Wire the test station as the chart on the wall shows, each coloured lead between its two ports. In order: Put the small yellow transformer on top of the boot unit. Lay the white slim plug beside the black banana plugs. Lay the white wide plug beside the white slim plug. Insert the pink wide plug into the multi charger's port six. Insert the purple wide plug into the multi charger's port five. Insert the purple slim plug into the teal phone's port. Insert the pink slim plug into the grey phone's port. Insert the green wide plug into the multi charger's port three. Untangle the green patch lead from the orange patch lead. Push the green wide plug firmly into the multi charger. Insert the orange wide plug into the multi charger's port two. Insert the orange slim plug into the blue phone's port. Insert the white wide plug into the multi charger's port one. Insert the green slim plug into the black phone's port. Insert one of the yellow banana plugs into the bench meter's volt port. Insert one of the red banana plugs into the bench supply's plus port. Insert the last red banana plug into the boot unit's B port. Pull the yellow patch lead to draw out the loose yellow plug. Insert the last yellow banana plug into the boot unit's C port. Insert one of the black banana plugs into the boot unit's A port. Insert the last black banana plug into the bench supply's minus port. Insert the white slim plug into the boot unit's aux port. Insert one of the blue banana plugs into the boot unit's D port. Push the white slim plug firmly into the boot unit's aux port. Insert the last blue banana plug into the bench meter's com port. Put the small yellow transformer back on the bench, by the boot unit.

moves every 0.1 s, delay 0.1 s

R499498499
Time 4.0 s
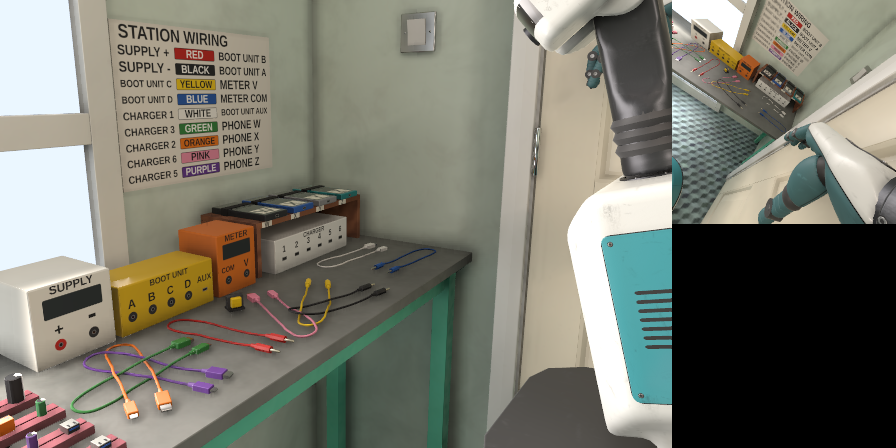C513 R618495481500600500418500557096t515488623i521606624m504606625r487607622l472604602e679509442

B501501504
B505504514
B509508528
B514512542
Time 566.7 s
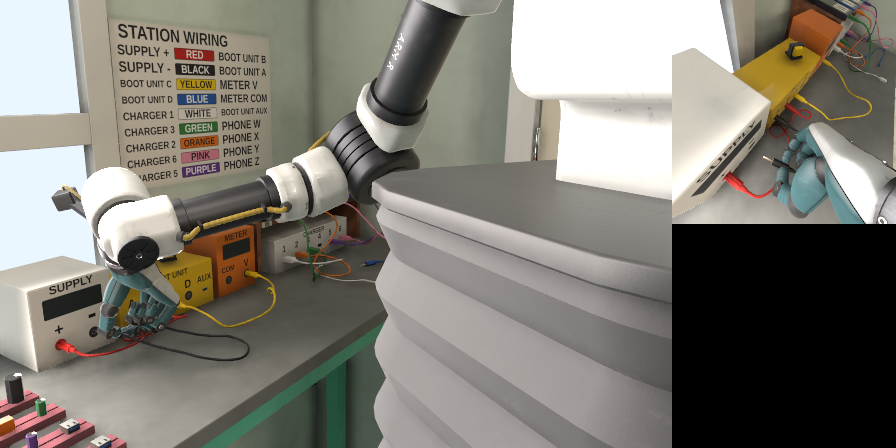C513 R425583428464592487539528588000t518535605i519556608m507545564r490543557l478541552e511520426

R493503502500512500500
R494504501
R496503501
hold
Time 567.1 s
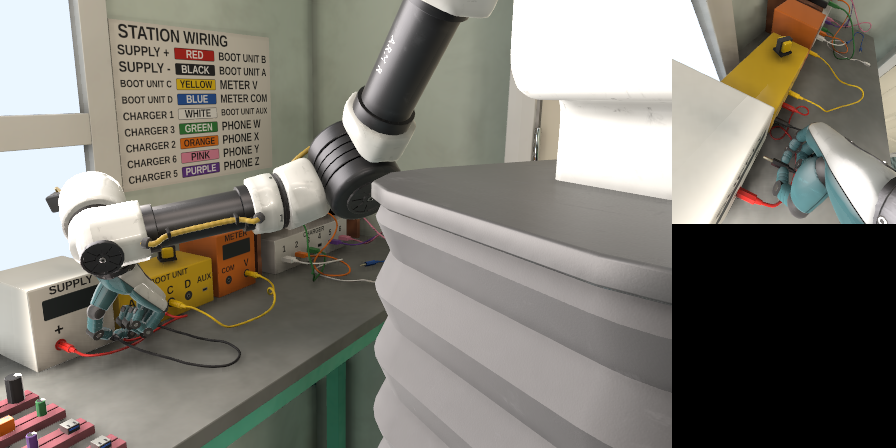C513 R422585429462592493554528580000t518535605i519556608m507545564r490543557l478541552e506523420

hold
hold
R499498501
R497498502501500501500
R495498503
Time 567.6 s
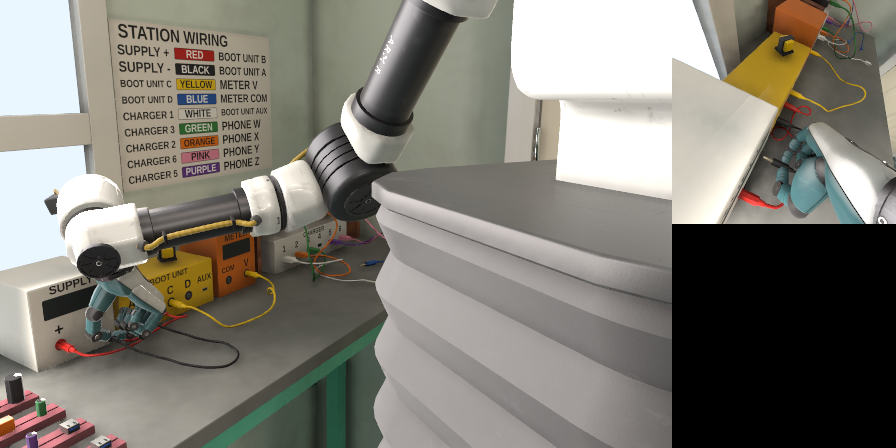C513 R421585430462592493554528580000t518535605i519556608m507545564r490543557l478541552e505523420

R495499502
R494499503500501500500
R494499503500502500500
R495498503t501504498
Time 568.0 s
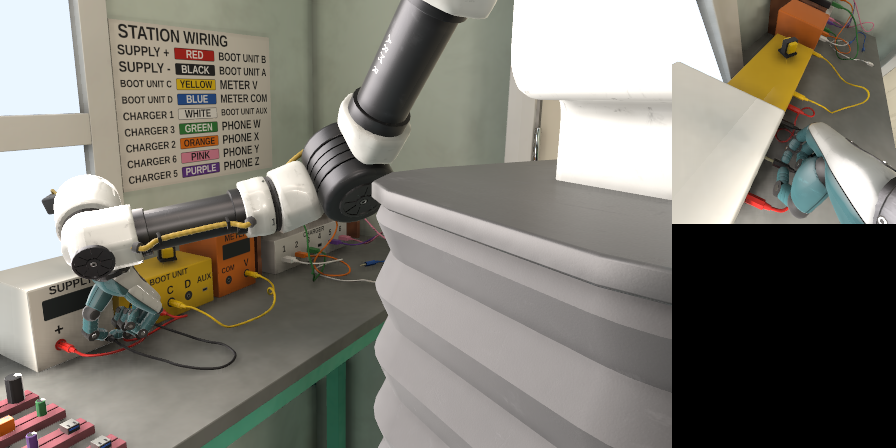C513 R419585431462592493554528580000t518535605i519556608m507545564r490543557l478541552e504523419

Rt501505497i500495497r500500499l500501499
Rt501506497i501494497m500500499
Rt501507497i501493497
Rt501508496i501492496
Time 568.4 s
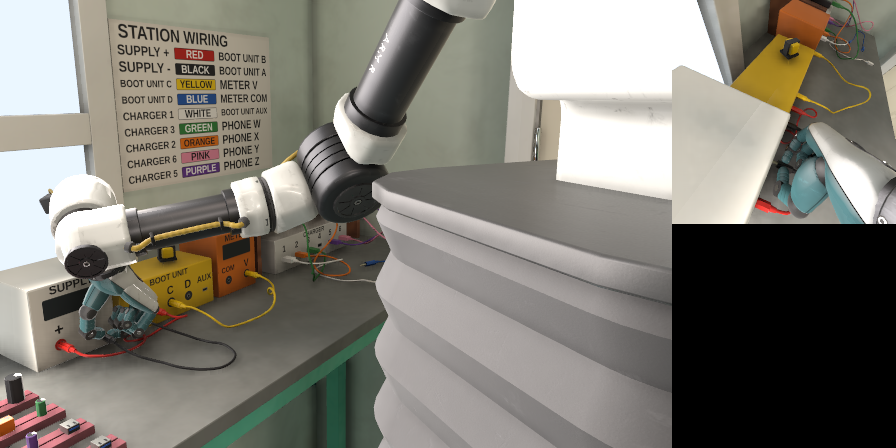C513 R418586432462592494555528579000t518535605i518556609m507545564r490543557l478542551e503523418

Rt502509496i502491495
R501498498t502509495i502490494
R502498498500500499500t502510495i502489494
R502498497498500496500
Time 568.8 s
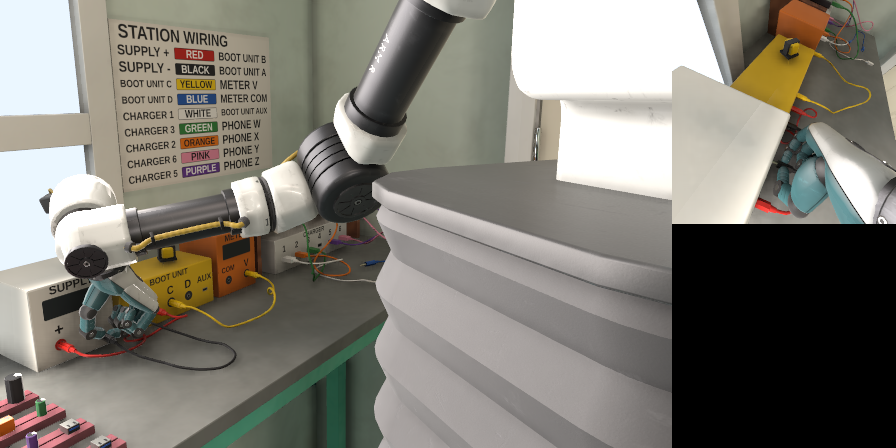C513 R418585432461592494555528579000t518536605i519556609m507545563r490543556l478542551e503523418

R502498497495501493500t501507497i502492496r500500499
R502497498494501491500t500505498i501495498
R502498498494501492500i501495497
R501498498496501495500
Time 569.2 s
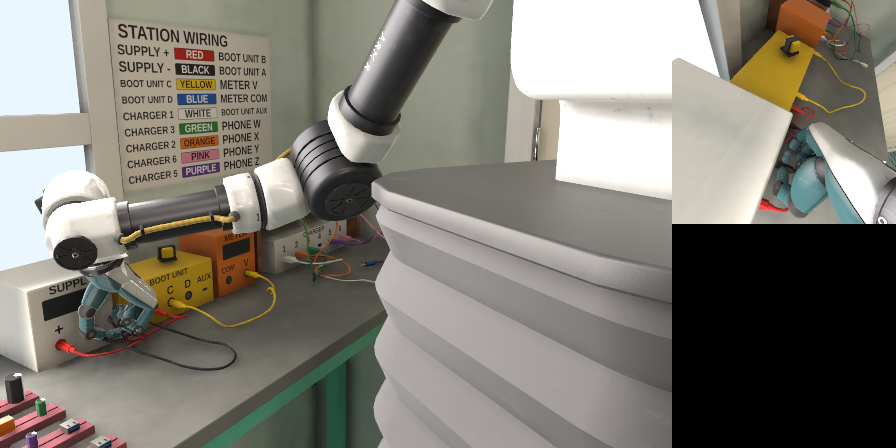C513 R419585431469594490558527577000t518535606i519556609m507545563r490543556l478542551e500522417

hold
R501498499500500499500
hold
hold
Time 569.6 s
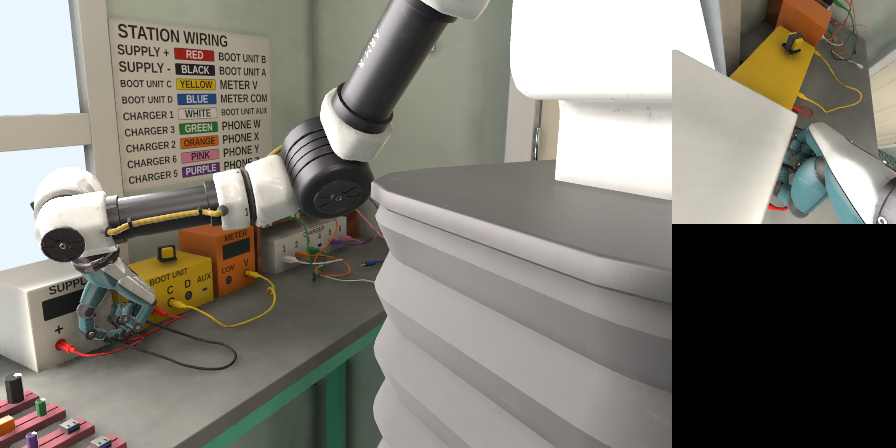C513 R419585431473595487559527576000t518535606i518556609m507545563r490543556l478542551e498521417

R500498500501501501500
R501498500502502503500
R501498500503503505500
R502498500504504506500
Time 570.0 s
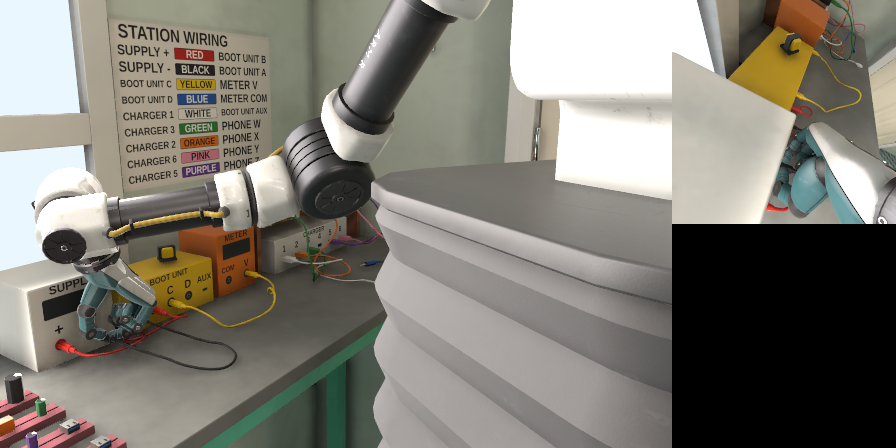C513 R419585431471595489560527575000t518535606i518556609m507545563r490543556l478542551e498522417

hold
R501498499501502502500
hold
hold
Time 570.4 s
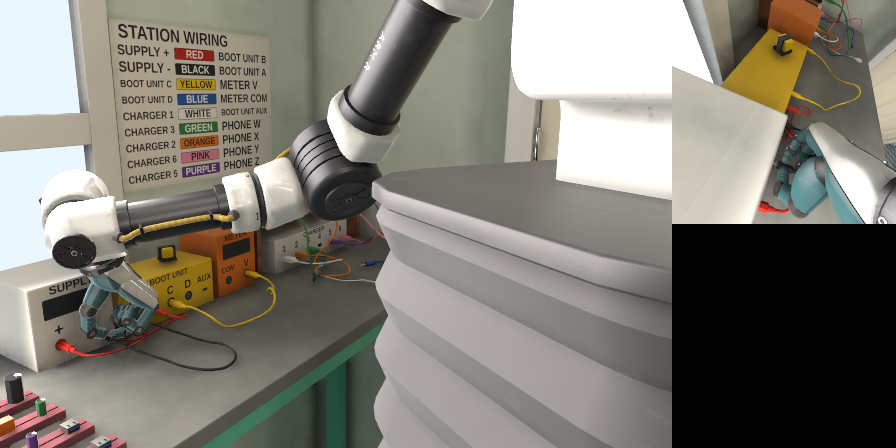C513 R420585431466594492561528574000t518535606i518556609m507545563r490543556l478542551e500522417

hold
R500498500502498502500t501506497i501494497
R500498500503497503500
R500498500502497503500
R499498500
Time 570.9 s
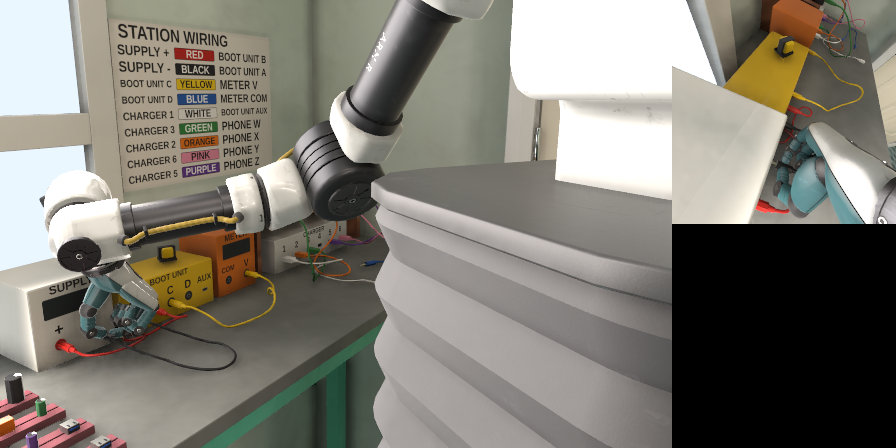C513 R419585431464593494559528576000t518535606i518556609m507545563r490543556l478542551e501522418

R497498501
R497498501
R497498501
R498499501
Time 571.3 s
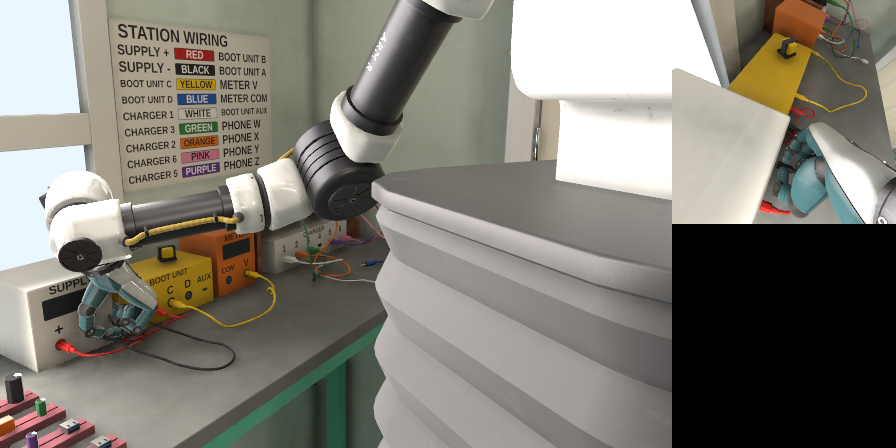C513 R418585432463593493558529576000t518535606i518556609m507545563r490543556l478542551e501522418

R499499501
hold
hold
R498498501t502508496i502492496
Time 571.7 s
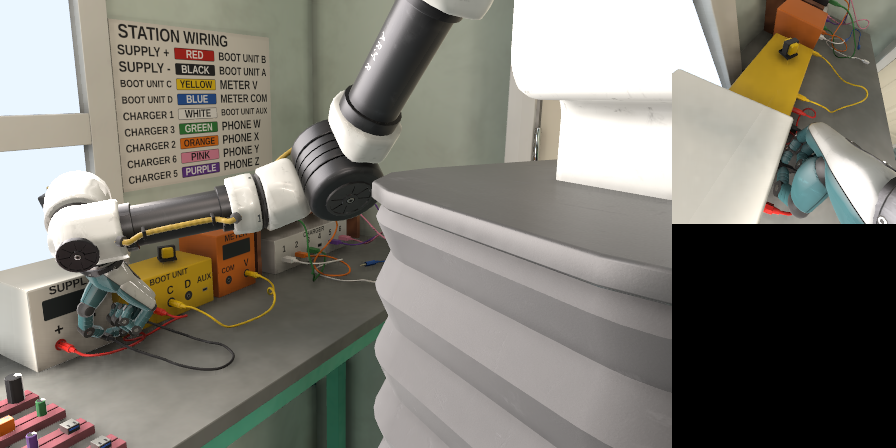C513 R418585432463593493558529576000t517535606i518556609m507545563r490543556l478542551e501522418

R497498502i502492495
R496498502t502510494i502490494
R495498503t502512493i501489493
R495498503t502513492i502487492
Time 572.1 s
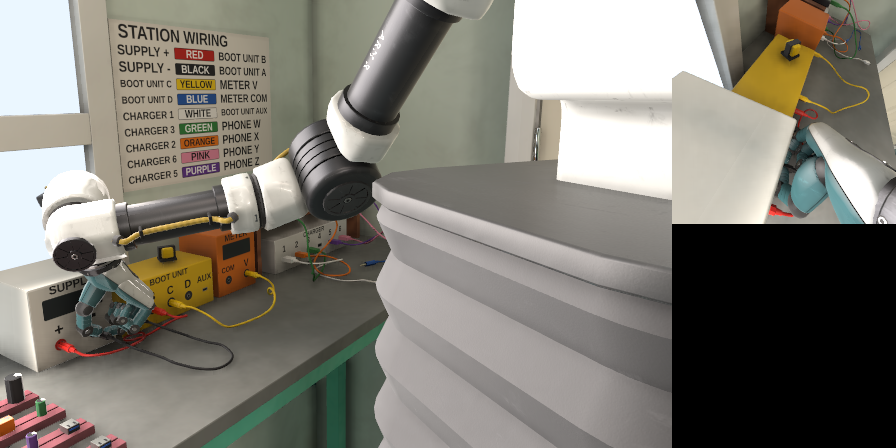C513 R417585433463593493558529576000t517535606i519556609m507545563r490543556l478542551e500522417

R495498503t503515492i503486491
Rt504516491i504484490
hold
hold
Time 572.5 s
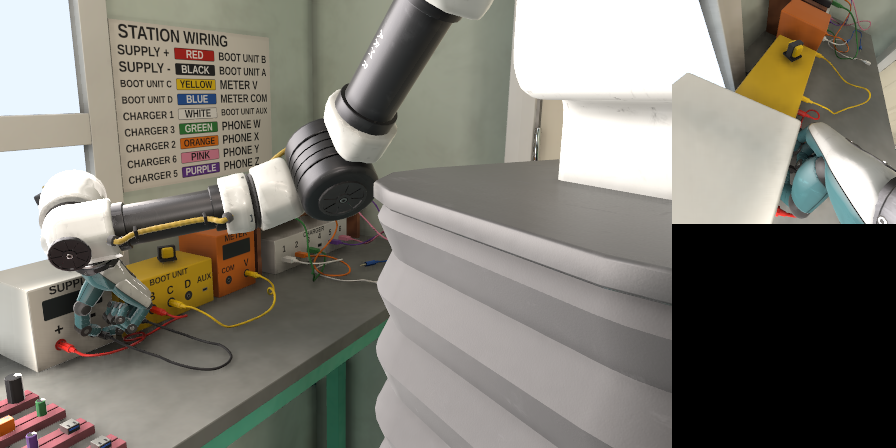C513 R416585433463593493558529576000t516536605i518556609m507545563r490543556l478542551e499522416

R499498500t502508496i502492495
R500498499t500500499i500500499
R501498499t500498500i500502500
R502498498t500496500i499504500
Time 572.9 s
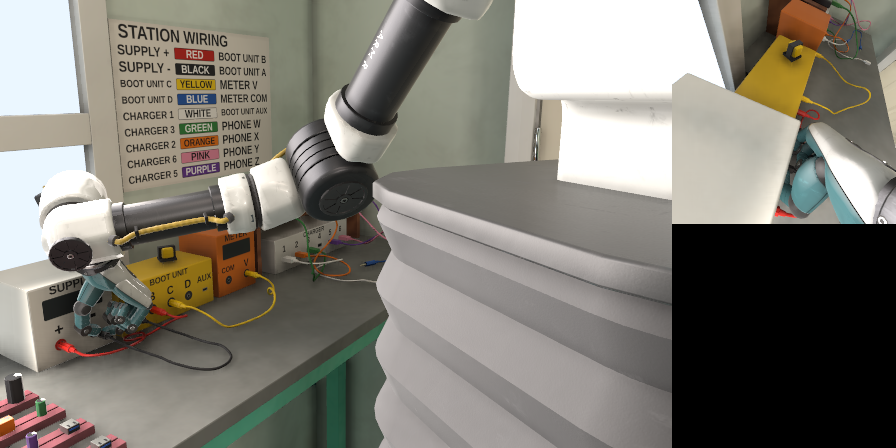C513 R416585434463593494558529576000t516535605i519556609m507545563r490543556l478542551e499522417

R506499494501496500500t500493501i499509500m500499503r500499502l500499501
R509500491502493501500t501496501i499506499m500500506r500497503l501497503
R508500492502494501500t501499501i500503499m500499507r500498506l500499504
Rm499500506r500499504l500499503
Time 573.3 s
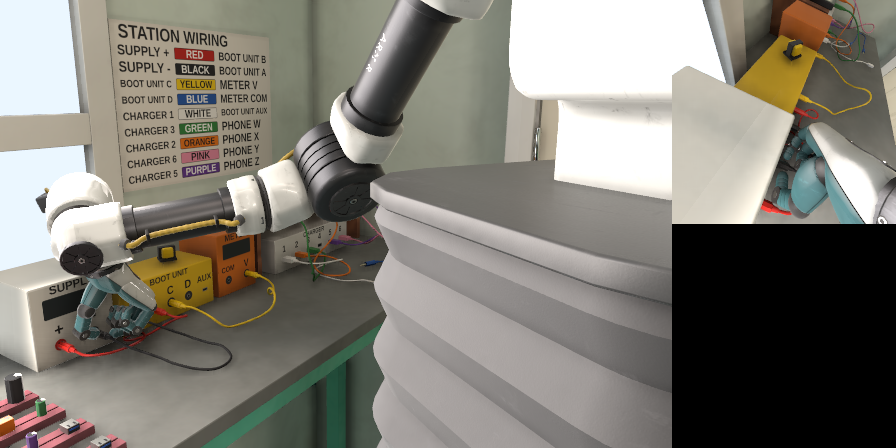C513 R418585432463593493553528580010t517529606i517564609m507544567r490541558l478540553e502523418

Rm499500505l500501504
Rt501505500i501494500m500500504r500500505l501499505
hold
Ri500494499m500500501
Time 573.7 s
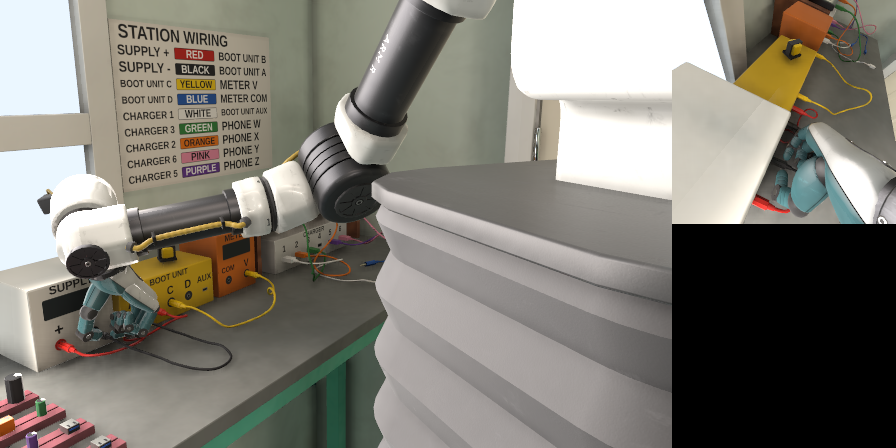C513 R418585431463592493553527581005t517533607i518561609m506543574r490540564l479539558e503523418

Rt500502500i501494500
Ri500499500
Rt500500499i501497498
Rt501507495i502492494m500500497r500500498l500500498
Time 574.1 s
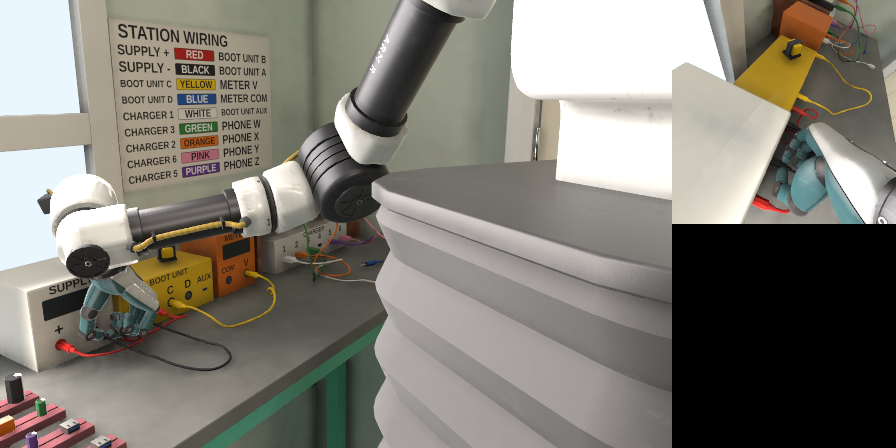C513 R418585431463592493553527580001t518535607i519557609m506543574r490540566l479539560e503523418

Rt502513491i503486490r500500497
Rt501514492i502486491m500500497r500500497l501500497
R499498500t502515492i503484491m500500497r500500497
R498498500m500500497r500500497l501501497
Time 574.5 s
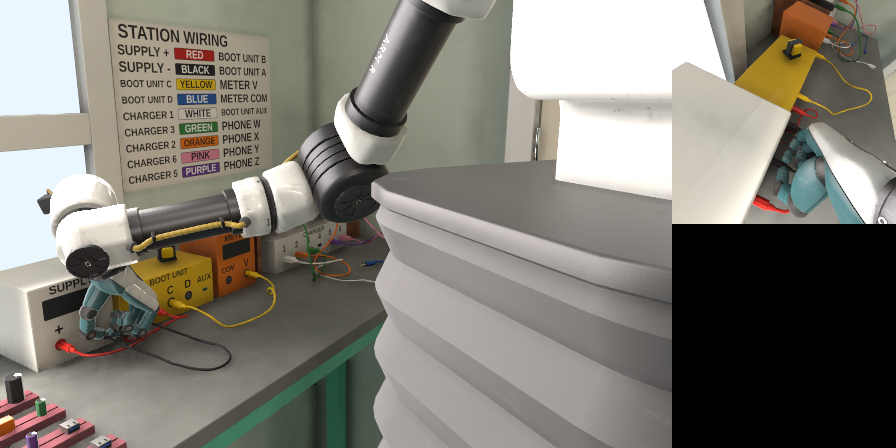C513 R418585431463592493553527580000t518536605i519556607m506543571r490540563l479539557e503523418

R496498501t502515491i503484490m500500497r500500497
R495498502500502501500m500500497r500500497l500500498
R493498503m500500497r500501497l500500498
R492498504501503501500
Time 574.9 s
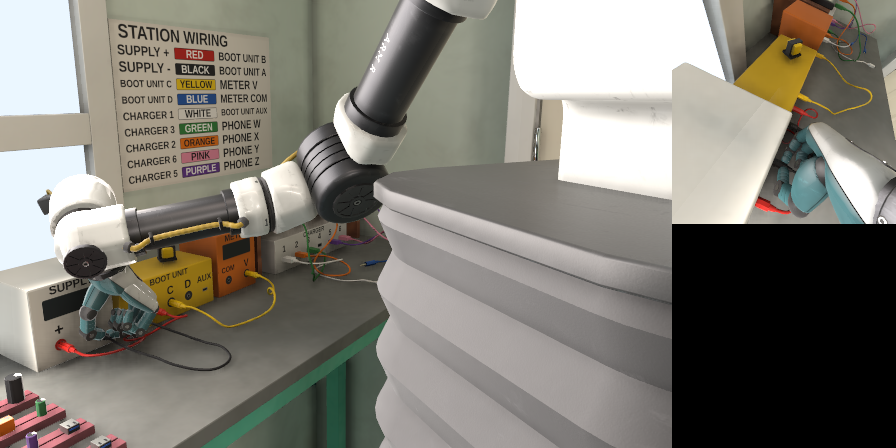C513 R418586432462592493554528580000t517536606i519555608m506544567r490540559l479540554e502523417

R491498505501502500500m500500497r500501498l500501498
R491498504500503500500
R492497503
R493497503m500501499r499501499l500501499
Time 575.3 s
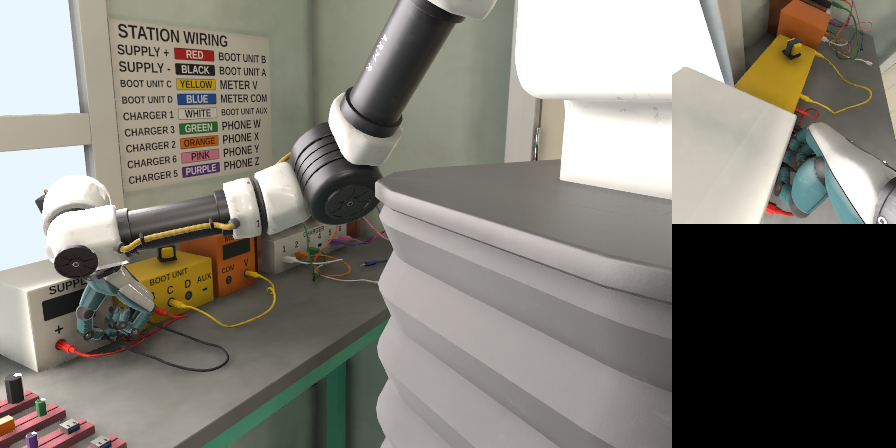C513 R417586433462592494557528578000t516536605i519555608m506544564r490541557l479541552e500523416

hold
hold
R497497501t502508496i501491495
R500497499t501500500i500499500m500499500r501500500l500499500
Rt500498500i500502500
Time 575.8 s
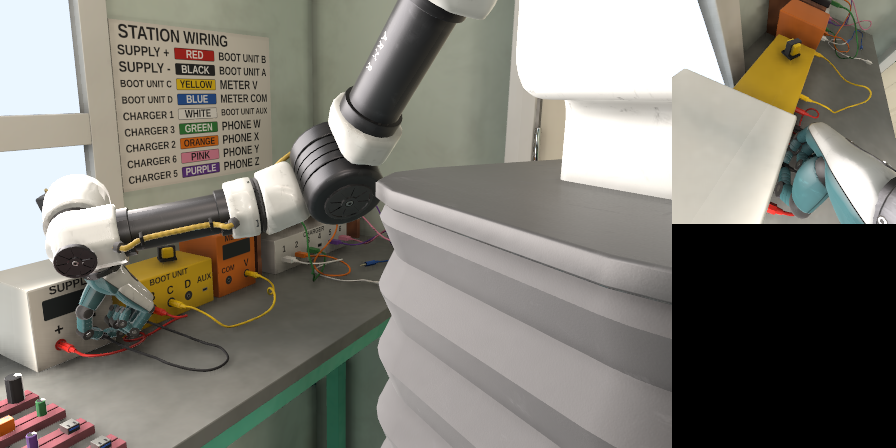C513 R417586433462592495557528577000t515536605i519555608m506544563r490542556l478541551e500523416

R500497498t500496501i500504500
R501492498t500495500i500504500
R504485496501499500500t500499500i500501500
R512480493503494500500t501497500i499507500m500500504r499500503l501499502
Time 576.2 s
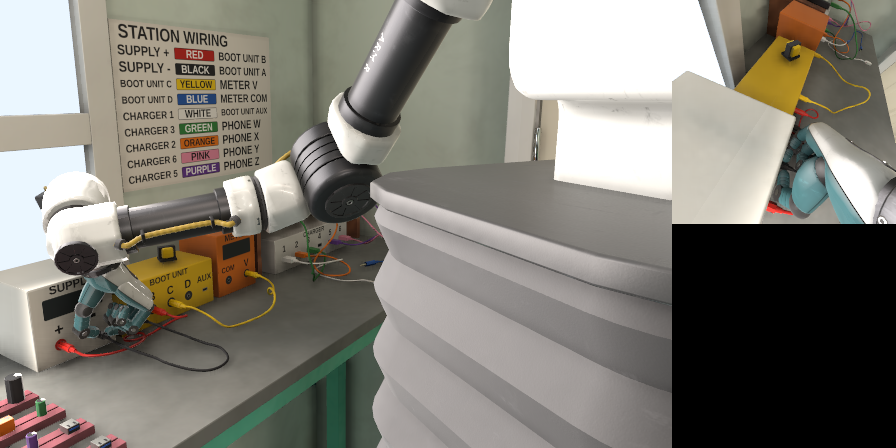C513 R417584432462592495557528578006t515531606i519560608m506544563r491542556l478541551e501523417

R520478490505487498500m500500506r499499504l501499505
R524479490504479494500t502497501m500499507r500497504
R523482492502474489500m500500506r500499505
R520485495501472485500m500500505r500500504l500500502
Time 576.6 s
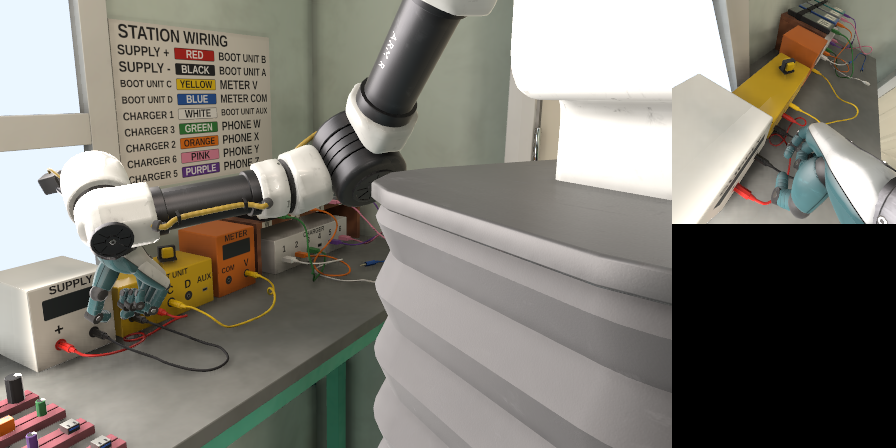C513 R424577429467594492541521589011t517529606i518566608m506543570r490540561l479539556e508519425

R518486496500472482500r500501503
R516487496499472481500r500500502l500500502
R515488497499472480500r500500502l500500502
R514489498498473480500m500501501
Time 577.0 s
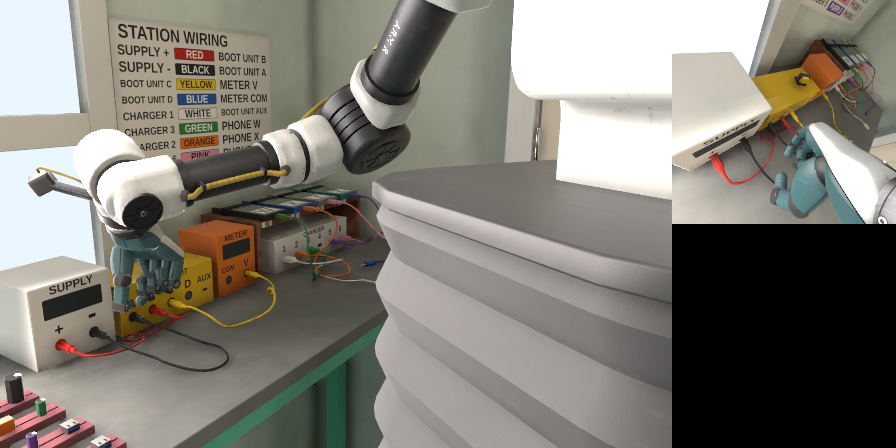C513 R432572428494599485509515598012t517528607i518566608m506543573r490540565l478539558e510511435

R514489498497474480500
R514489498496474480500
R514490498495475480500
R514490499494475479500
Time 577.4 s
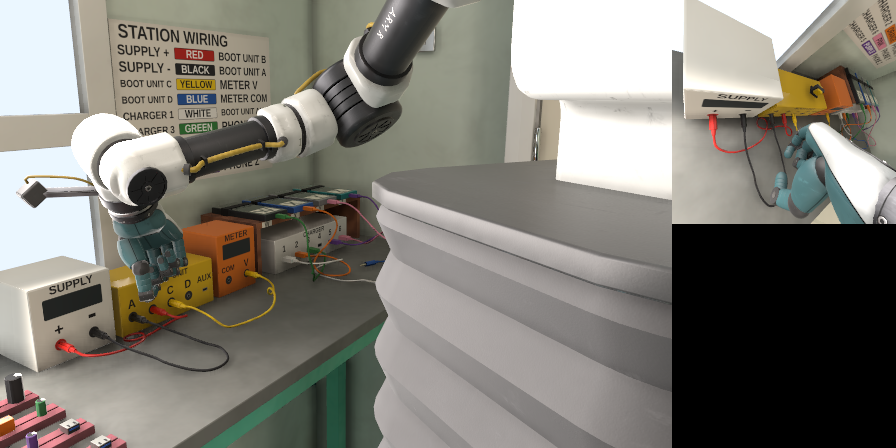C513 R439568428526596486479520596012t517528607i518566608m506544574r490540566l478539559e507502440

R514491499493475479500
R514492500491476479500
R515493501490476479500
R515493502488477480500
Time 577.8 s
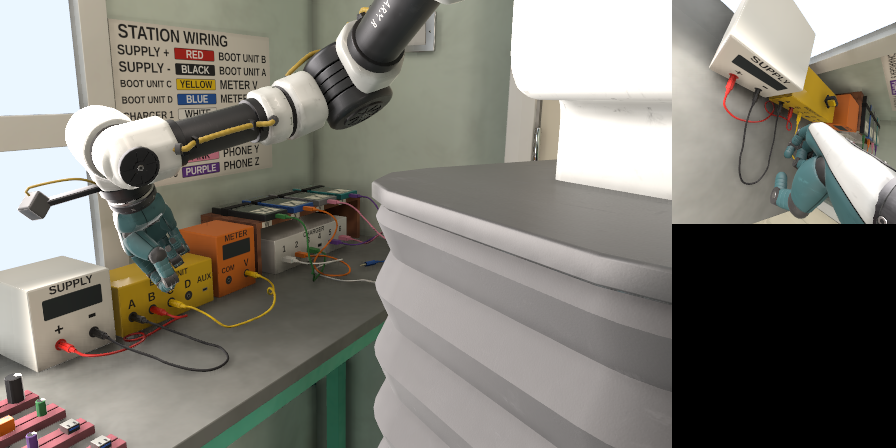C513 R446565428555583491457538582012t517528607i518566608m506544574r490540566l478539559e504497442

R514494502486477481500
R514495502484478481500
R513495502483478482500
R513496503481479483500
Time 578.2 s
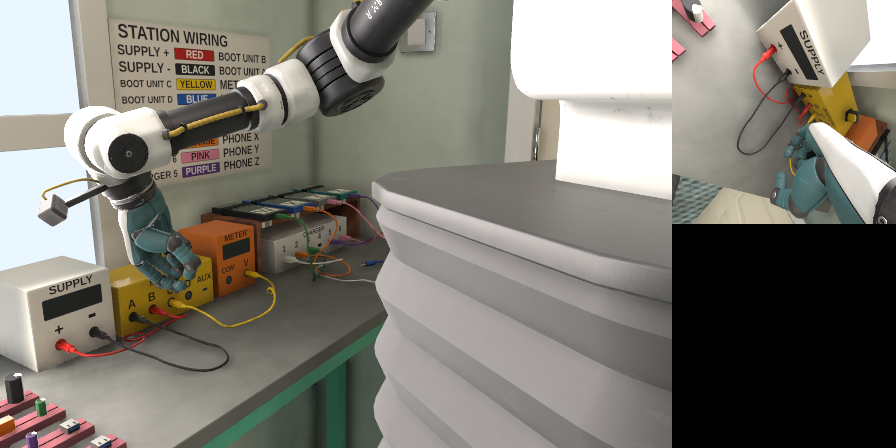C513 R452563430577564498449564558012t517528607i518566608m506544574r490540566l478539559e502492443

R512496504480479484500
R512497505478480486500
R513497505477480487500
R513498506476480489500
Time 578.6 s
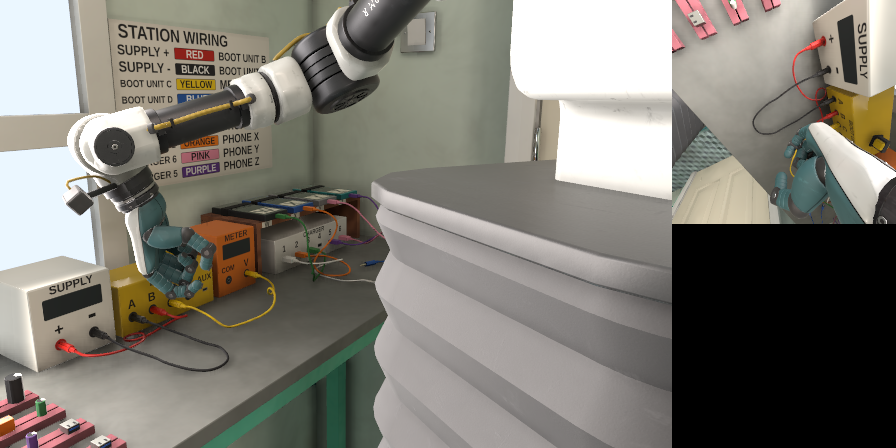C513 R457561432589546506454586523012t517528607i518566608m506544574r490540566l478539559e500492443

R513499505476481490500
R513501507474481492500
R514501507473481493500
R514501509473481495500
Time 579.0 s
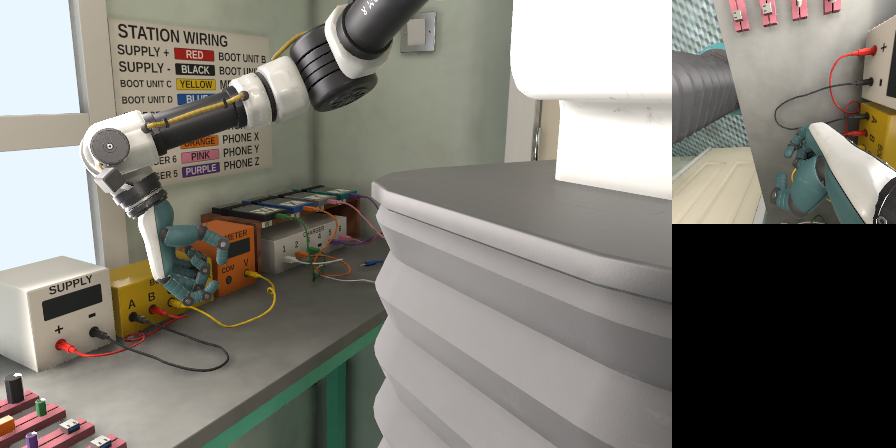C513 R462562435591537516466592482012t517528607i518566608m506544574r490540566l478539559e500491443

R514501509473482497500
R514502510472483499500
R514502510471484501500
R514503511471484503500
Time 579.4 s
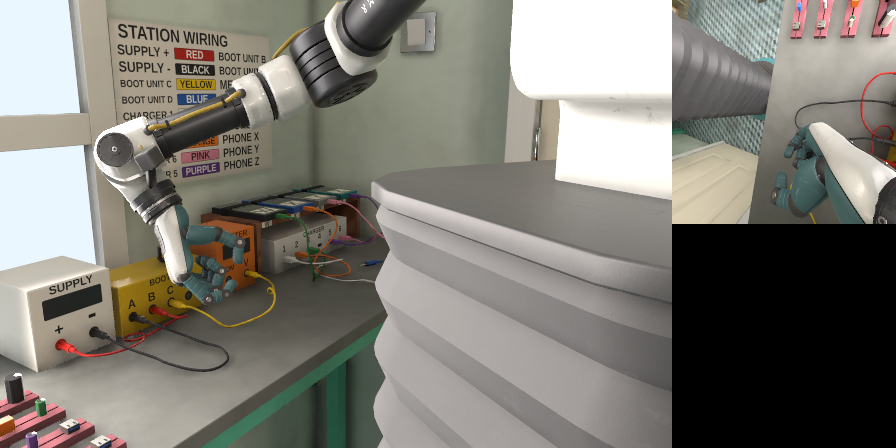C513 R467563440589540523479579443012t517528607i518566608m506544574r490540566l478539559e500490444

R513504511471484505500
R513505512472485508500
R513505512472486510500
R512505514472487512500
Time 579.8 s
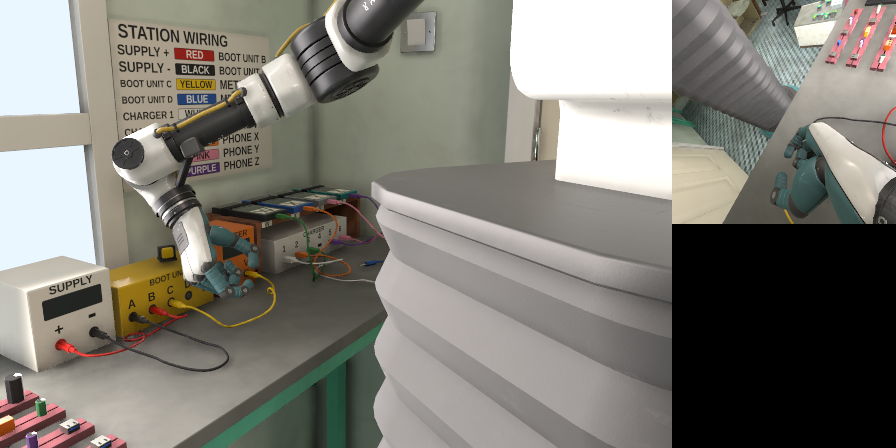C513 R471566445581555522489550414012t517528607i518566608m506544574r490540566l478539559e500488445

R511506515472488515500
R510508516474491518500
R510510518476493521500
R509510516480496522500
